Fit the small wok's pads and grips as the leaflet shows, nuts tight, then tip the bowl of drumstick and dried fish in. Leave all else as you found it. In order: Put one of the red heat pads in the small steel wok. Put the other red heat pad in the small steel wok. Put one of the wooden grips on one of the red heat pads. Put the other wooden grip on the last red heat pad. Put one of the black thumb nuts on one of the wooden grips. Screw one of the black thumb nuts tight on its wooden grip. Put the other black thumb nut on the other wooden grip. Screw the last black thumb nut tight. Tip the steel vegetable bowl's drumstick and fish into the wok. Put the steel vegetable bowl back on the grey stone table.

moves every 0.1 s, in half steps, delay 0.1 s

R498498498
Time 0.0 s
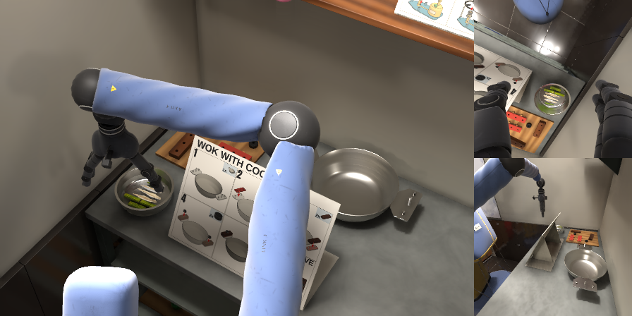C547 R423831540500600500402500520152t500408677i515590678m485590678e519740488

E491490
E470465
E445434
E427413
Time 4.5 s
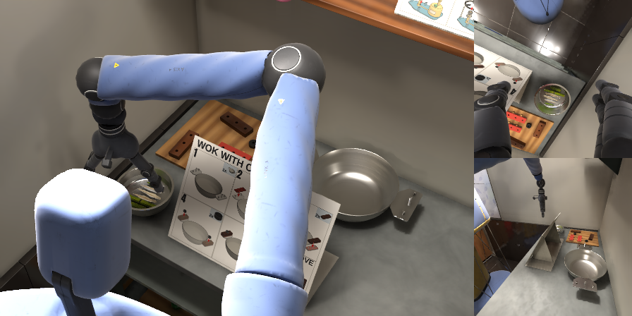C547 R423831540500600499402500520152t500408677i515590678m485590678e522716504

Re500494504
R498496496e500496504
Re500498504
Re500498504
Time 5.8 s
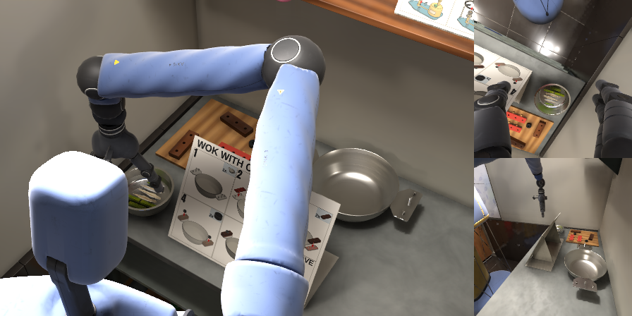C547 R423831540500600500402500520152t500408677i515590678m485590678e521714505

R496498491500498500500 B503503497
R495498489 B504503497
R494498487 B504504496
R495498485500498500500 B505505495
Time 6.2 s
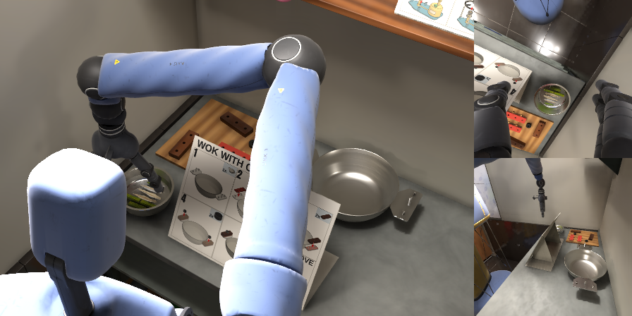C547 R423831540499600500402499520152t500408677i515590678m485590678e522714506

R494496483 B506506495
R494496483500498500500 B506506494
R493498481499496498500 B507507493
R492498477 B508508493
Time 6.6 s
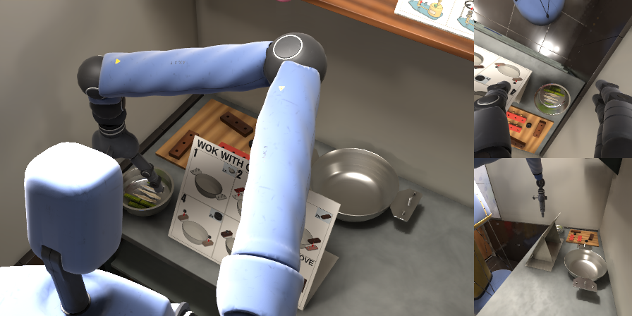C547 R424831540499600500402499520152t500408677i515590678m485590678e522714507

R490498476500498500500 B509508492
R489498476500496500500 B509508491
R491498475500496500500 B509509491
R492498473500496500500 B510510491
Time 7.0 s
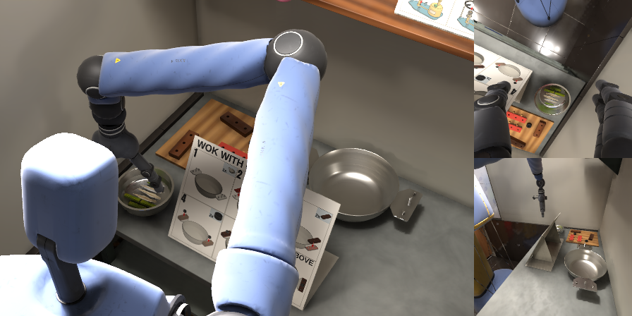C547 R424831540500600500402500520152t500408677i515590678m485590678e523714510

R489498472500496500500e500496500 B511510490
R489498472500496500500 B511511490
R490498471500496500500 B511511490
R489498469500496500500 B512511489
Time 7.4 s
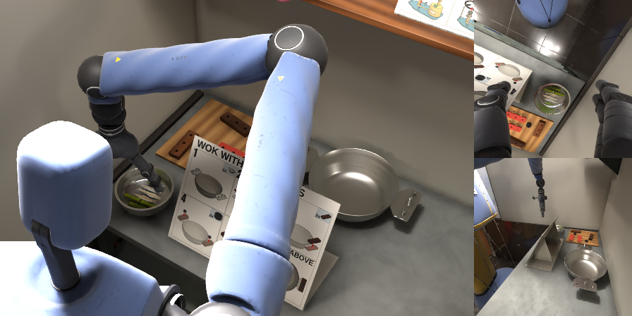C547 R423831540500600500402499520152t500408677i515590678m485590678e523713513

R490498468499496498500 B512511489
R490498469499494498500 B512511489
R489498467 B512512489
R488498470500496500500 B512512488
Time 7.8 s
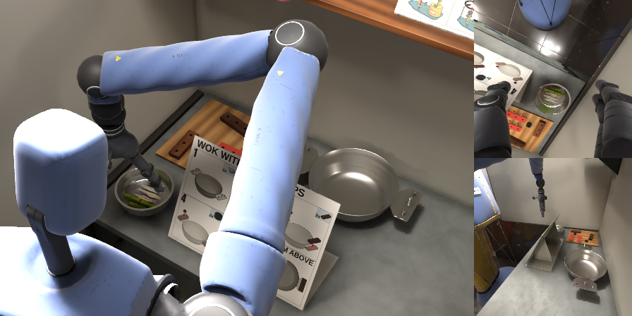C547 R424830540500600500402500520152t500408677i515590678m485590678e523712516

R486500468498494501500 B512511488
R489498469498494501500 B512511489
R490498468500496500500e497496499 B512512489
R488498469500496500500 B512512489
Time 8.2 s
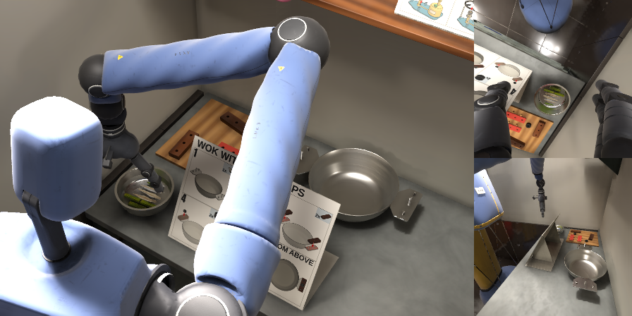C547 R424831540499600500402499520152t500408677i515590678m485590678e525713519

R488498469499496498500 B512511489
R489498471499496498500 B512511489
R490498473500496500500 B511511490
R491498472500496500500 B511510490
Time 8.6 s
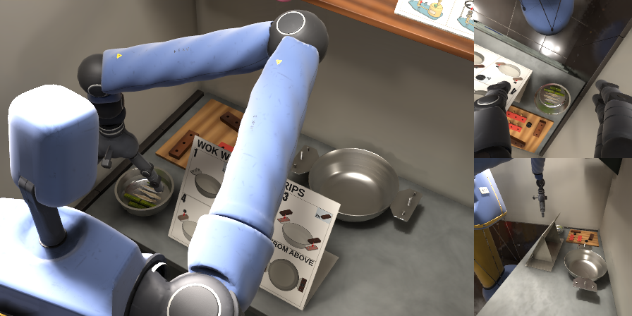C547 R423831540500600500402500520152t500408677i515590678m485590678e524712523

R491498472500496500500 B510509490
R491498475500496500500 B510509491
R490498475500496500500 B509509492
R491498479 B509509492
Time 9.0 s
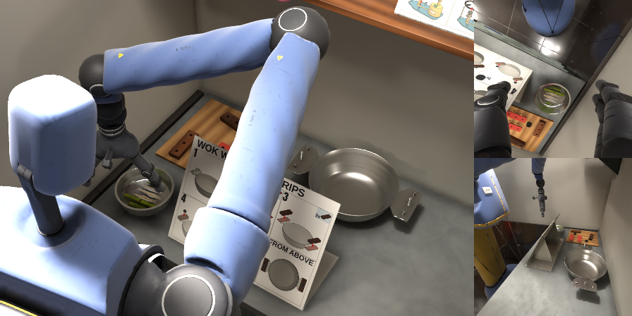C547 R424830540500600501402500520152t500408677i515590678m485590678e525712525

R491498479497498500500 B508508492
R492498481497496500500 B507507493
R493498482500496500500e497496500 B507507494
R494498484 B506506494
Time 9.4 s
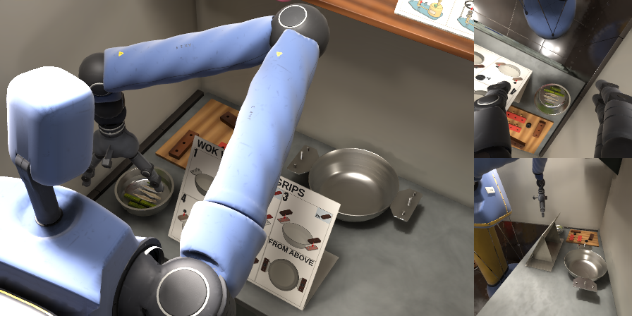C547 R424830540500600500402500519152t500408677i515590678m485590678e525712528

R493500485 B505505495
R494500487500498500500 B505504496
R494498490 B504504496
R496498493 B503503497
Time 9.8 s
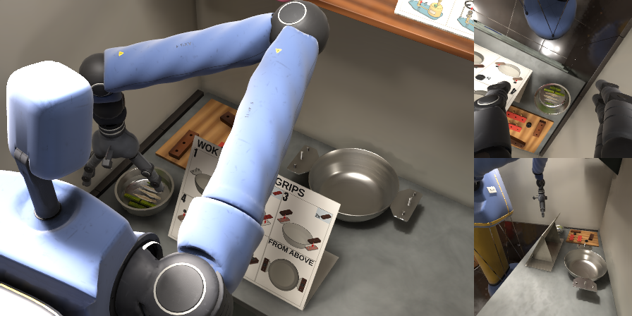C547 R424831540500600500402500520152t500408677i515590678m485590678e525711529

R495498494 B502502498
R496498495 B502501499
hold
hold
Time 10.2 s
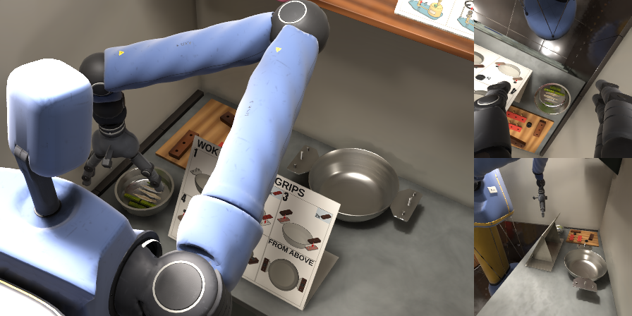C547 R424830540500600500402500520152t500408677i515590678m485590678e525711530

hold
hold
E503507
E513529
E527560
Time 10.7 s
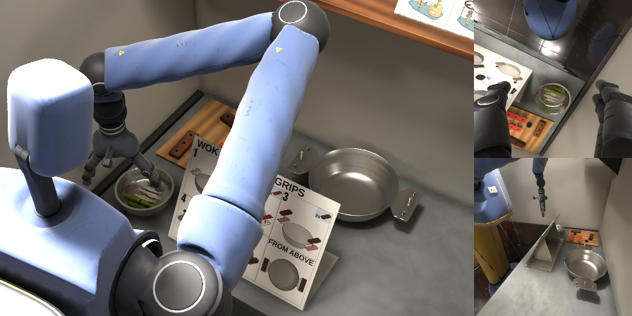C547 R424831540500600500402500520152t500408677i515590678m485590678e525711530

E538585
E541592
E534576
hold
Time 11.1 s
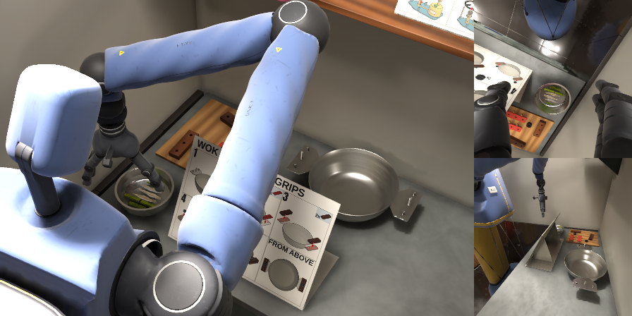C547 R424831540500600500402500520152t500408677i515590678m485590678e525711530

hold
hold
hold
hold
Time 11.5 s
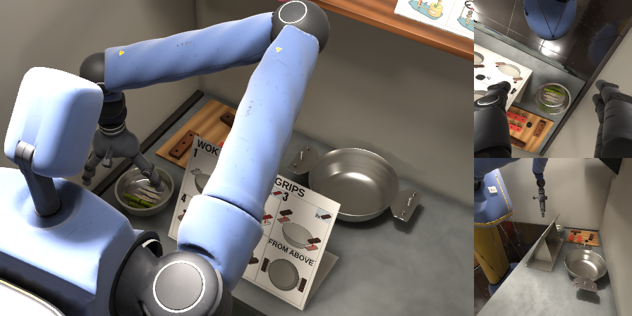C547 R424831540500600500402500520152t500408677i515590678m485590678e525711530

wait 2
Re505512502
Re515534506
Re516552509
Re513560511
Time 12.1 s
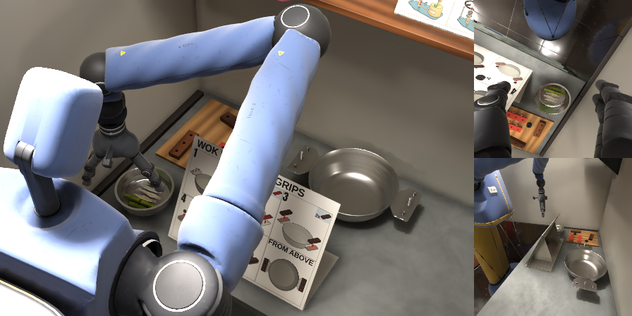C547 R424831540499600500402499520152t500408677i515590678m485590678e526714531

Re513562511
Re510562510
hold
Re499518503
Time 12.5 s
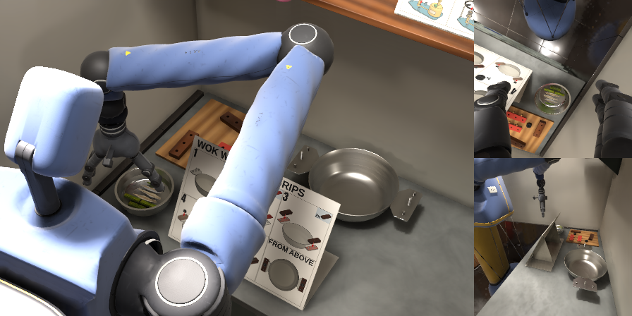C547 R424831540499600500402499520152t500408677i515590678m485590678e529728533

hold
hold
hold
hold
R501500506t500507500i500493500m500493500e504490495
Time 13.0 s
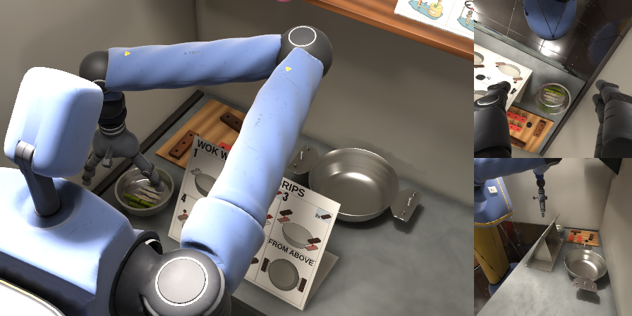C547 R424831540500600500402500520152t500408677i515590678m485590678e529729533

R504504516500502500500t500512500i500488500m500488500e505478493
R506506524t500511500i500489500m500489500e504466491
R507506530500504500500t500509499i500490499m500490499e503456489
R509506534t500507499i500489499m500489499e498450488
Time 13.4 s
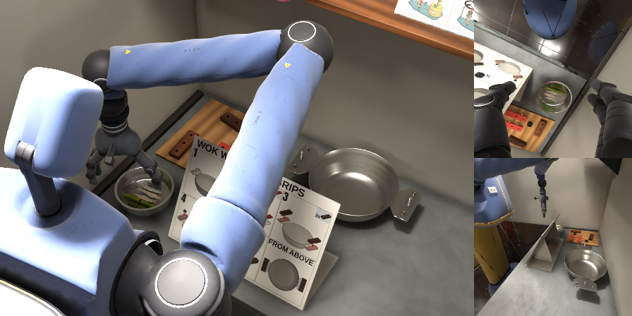C547 R425832545500600500402500521135t500420677i515578679m485578679e528721532

R510506535500504500500t500506500i500489500m500489500e498452488
R511506537t500506500i500488500m500488500e498454488
R510506538501504502500t500507500i500488500m500488500e493456488
R509506536t500508500i500488500m500488500e490460490
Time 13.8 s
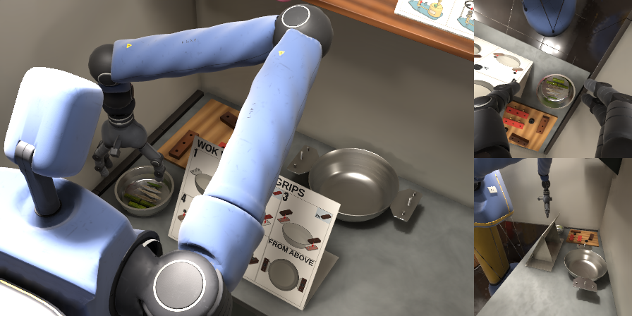C547 R428834553500600499403500524112t500429677i515563678m485563678e526710529

R509506536500504500500t500508500i500488500m500488500e495480496
R510508535t500509500i500488500m500488500e504502500
R510508535502504499500t500509500i500488500m500488500
R509508536t500510500i500490500m500490500
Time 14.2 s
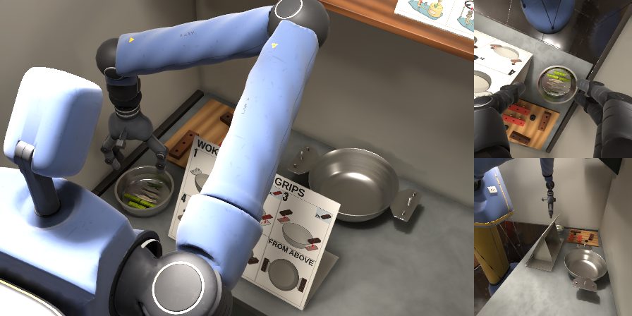C547 R431836561500600499404500527087t500439677i515549678m485549678e525708529

R508506535501504502500t500510500i500495500m500495500
R509508534t500510500i500497500m500497500
R508508532502504499500t500511500i500498500m500498500
R509508534t500505499i500494499m500494499
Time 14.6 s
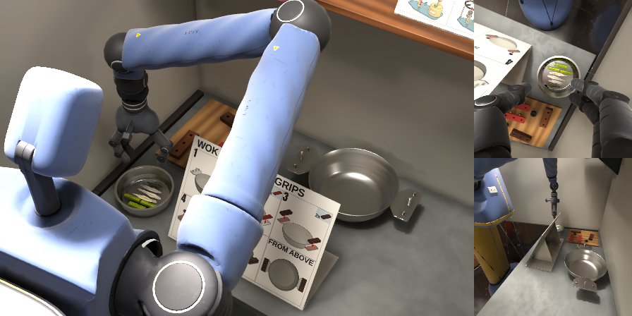C547 R434838569499600499404499529068t500451677i515542678m485542678e526711530

R509508534502504499500t500502500i500499500m500499500e497508504
R511510533t500505500i500497500m500497500e497508504
R513510532500502500500t500503500i500502500m500502500e497508504
R515510531500502500500t500502500e502512504
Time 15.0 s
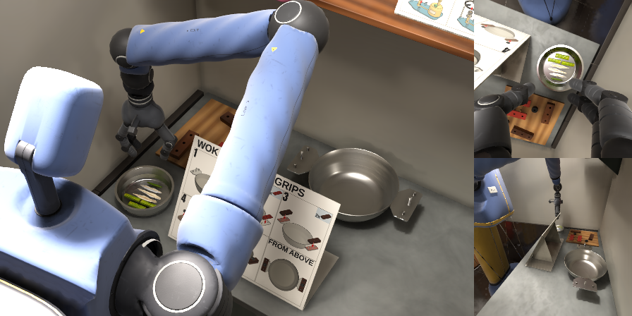C547 R436840576500600500405500532060t500456676i515539678m485539678e525712530

R516512530i500502500m500502500
R517512527
R519512526
R518512524
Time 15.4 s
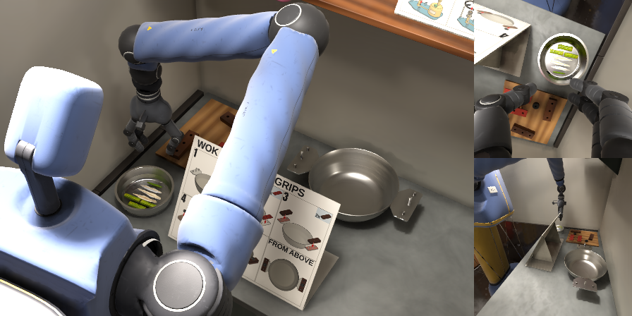C547 R440843583499600499405500533059t500458676i515540678m485540678e526714531

R519514526
R519514526
R520512528
R520512528
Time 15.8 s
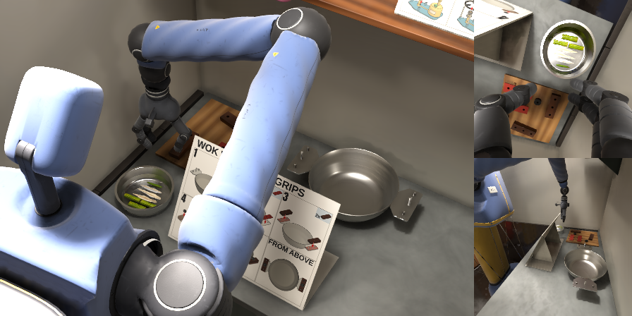C547 R445847589499600499405500533060t500458676i515540678m485540678e527717531

R519512526e506524503
R513510520e505524504
R509506516
R502500508
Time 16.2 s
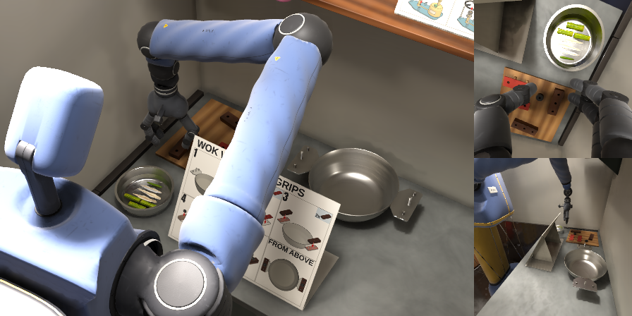C547 R450850595499600499405500533060t500458676i515540678m485540678e528721532

hold
R497498499
hold
hold
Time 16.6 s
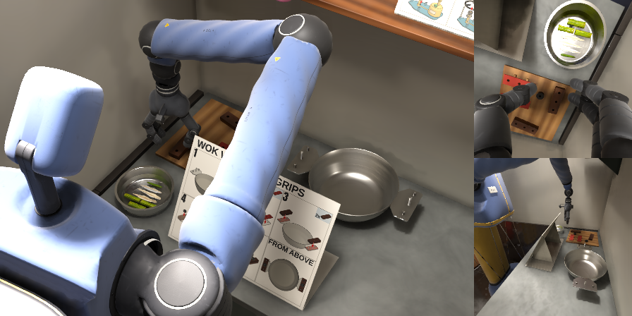C547 R450850596500600500405500533060t500458676i515540678m485540678e528721532

hold
hold
R495496498
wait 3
R504502503500494500500
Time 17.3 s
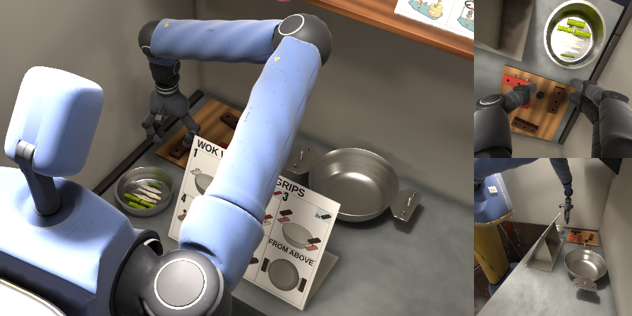C547 R450850595500600500405500533060t500458676i515540678m485540678e528721532

R510506506500488500500
R517512511500482500500
R521516513502476499500
R520516516502474499500
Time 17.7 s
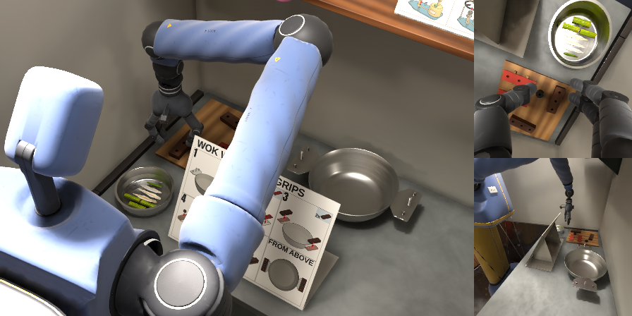C547 R453852598500600500402500522060t500458676i515540678m485540678e528721532

R520514516500474500500
R521516513500474500500
R521516513500474500500
R521516513502474499500
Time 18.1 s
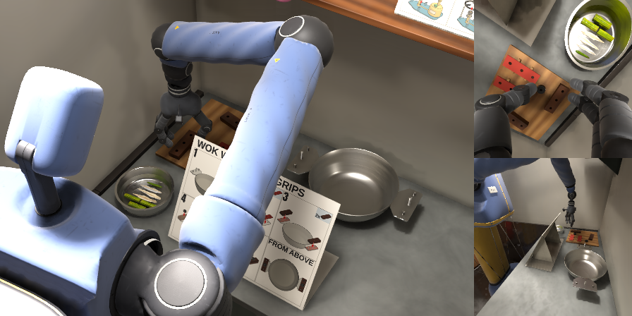C547 R458856601499600500400500504060t500458676i515540678m485540678e528722532

R522516515502474499500e496502502
R524516514500474500500e495502503
R523516512500474500500e495504503
R521516513502476499500
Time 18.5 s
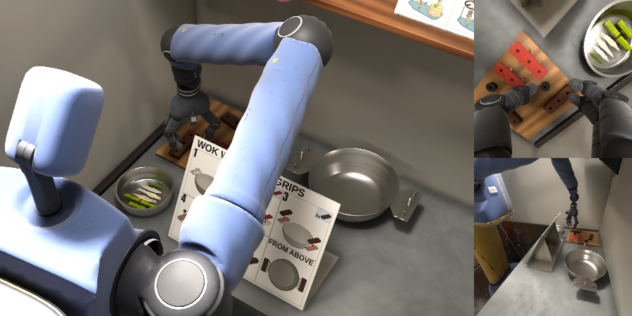C547 R464860604500600499402499481060t500458676i515540678m485540678e528722532

R520514512502476499500
R521512505500474500500
R521510500500474500500
R522510495502474499500
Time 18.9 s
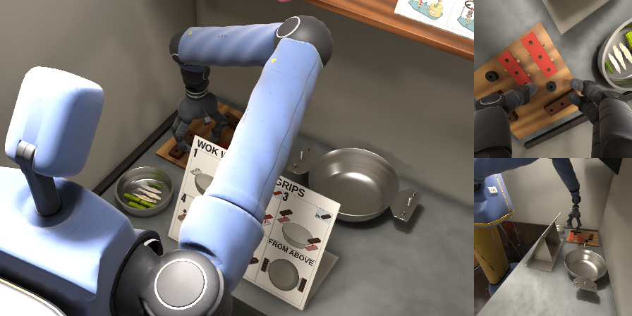C547 R469864606500600499407499462060t500458676i515540678m485540678e528722532

R524510489502474499500
R520508487500474500500
R519506485500474500500
R521508484500474500500
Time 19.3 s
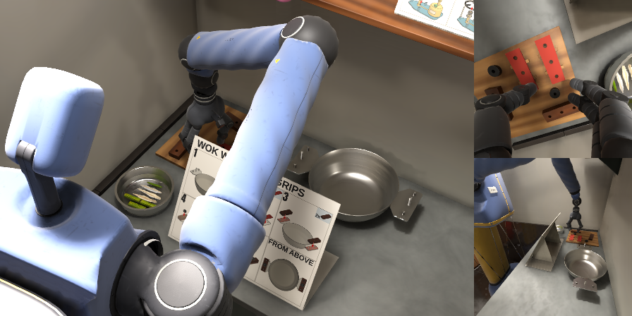C547 R474866605500600500415500447060t500458676i515540678m485540678e531721531

R521508484500474500500e515504494
R520510482499474498500e524520494
R521510484499474498500e524520494
R519510485500476500500
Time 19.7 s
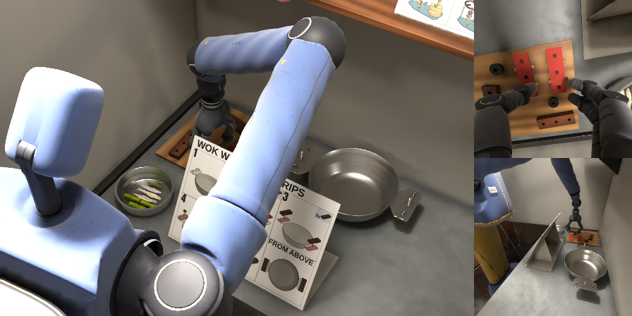C547 R480869601500600499430500429060t500458676i515540678m485540678e536722528

R517508486500476500500e521514493
R514506488500480500500e524524494
R511504491500486500500e518520495
R504502495500492500500e508512498
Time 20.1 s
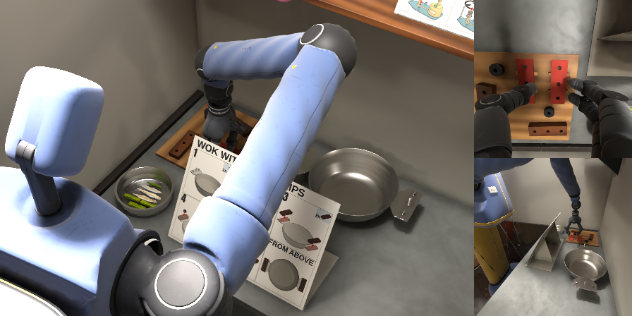C547 R483871598500600500442500419060t500458676i515540678m485540678e540724527

Re501510502
hold
hold
R500498500502494499500t500495500i500504500m500504500
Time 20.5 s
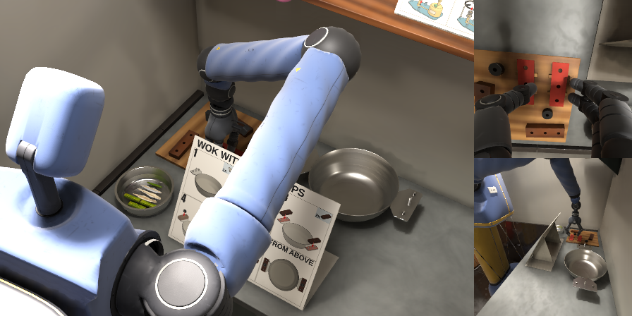C547 R484871598500600500445500417060t500458676i515540678m485540678e541725526

R501500502502486499500
R500500504499478498500t500493500i500507500m500507500
R498498505499472498500t500497500i500504500m500504500
R498498505500470500500t500495500i500506500m500506500e499510503
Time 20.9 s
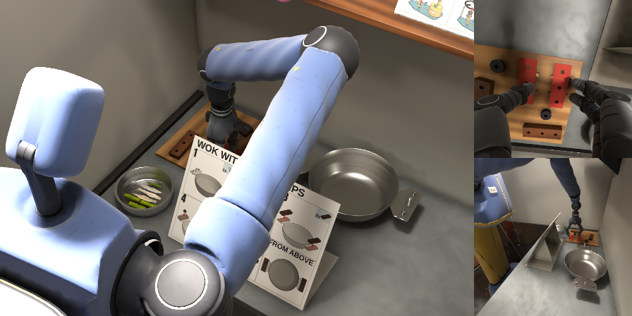C547 R485872598500600500453500412069t500453676i515544678m485544678e540724527

R500498504500470500500e510526501
R499500503500470500500t500494500i500506500m500506500
R499498503500470500500t500496500i500504500m500504500
R498498501500468500500t500494500i500506500m500506500
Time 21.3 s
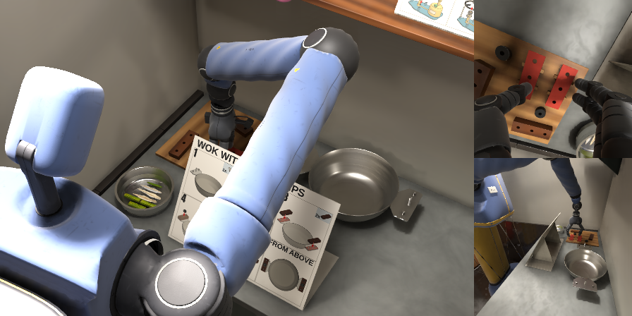C547 R485872600500600500475500403079t500448676i515550678m485550678e540725527

R496496500500468500500t500497500i500504500m500504500e498504501
R496498497500470500500t500494500i500506500m500506500
R498498496500470500500t500497500i500503500m500503500
R497498499502470499500t500494500i500506500m500506500e504514503
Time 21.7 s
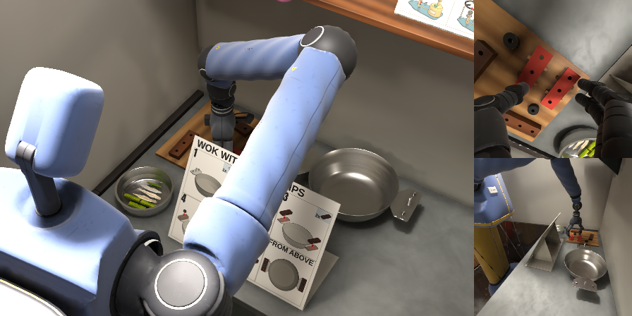C547 R485872600500600500499500400091t500443676i515556678m485556678e540724527

R496500497502470499500t500497500i500503500m500503500e512526500
R496500497500470500500t500494500i500506500m500506500
R496498497500470500500t500497500i500503500m500503500
R494498497500470500500t500494500i500507500m500507500
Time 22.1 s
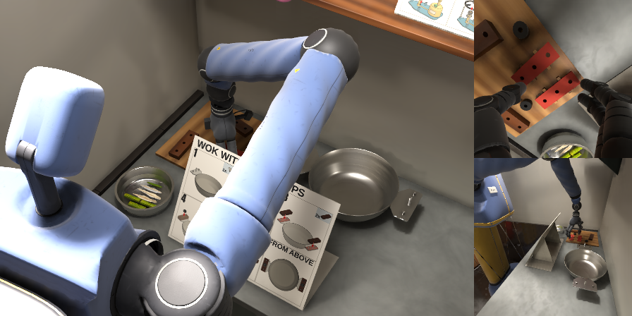C547 R485873600500600500522500403101t500437677i515561678m485561678e541726527

R493500495500470500500t500498500i500502500m500502500
R493500492500470500500t500494500i500506500m500506500e501510502
R493500492499470498500t500498500i500502500m500502500e510526501
R493502492499470498500t500495500i500505500m500505500
